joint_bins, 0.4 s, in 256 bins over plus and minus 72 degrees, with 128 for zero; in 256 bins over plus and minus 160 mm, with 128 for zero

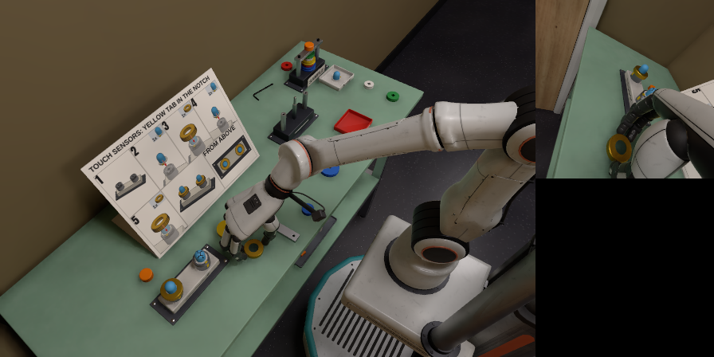R joints -19 -11 135 33 40 -84, 424 235 871, 0 0 -100, 50 87 0, 45, tips 20 33 177, 34 100 178, 8 99 178, -15 61 79, -31 60 72. Torso joints 383. Camera 134 556 1749, 35 -47 -81, -82 -57 -2

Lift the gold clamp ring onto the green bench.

128 128 128 128 128 128 105 128 125 128 128 131 128 128 133 128 128 125 133 128 126 133 128
